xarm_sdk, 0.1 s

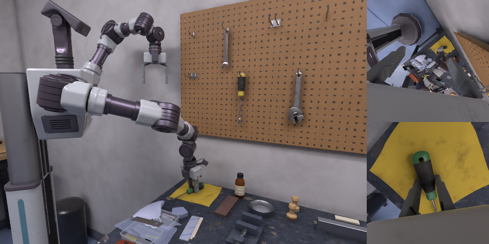R 583 -16 7, 16 6 -99, 40 -92 0, 32. L 431 166 542, -3 -4 -100, 99 -16 -2, 104. Camera 285 -972 521, 25 95 -17, 97 -25 -1
right.set_servo_cartesian([583.2, -15.5, 6.5, 179.8, -9.8, 23.6])
right.set_gripper_position(260)
left.set_servo_cartesian([430.5, 165.9, 541.8, -178.6, 2.5, 80.8])
left.set_gripper_position(850)

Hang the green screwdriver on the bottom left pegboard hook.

right.set_servo_cartesian([583.2, -15.6, 23.5, 179.8, -9.8, 23.5])
right.set_gripper_position(0)
left.set_servo_cartesian([430.5, 165.9, 541.8, -178.6, 2.4, 80.8])
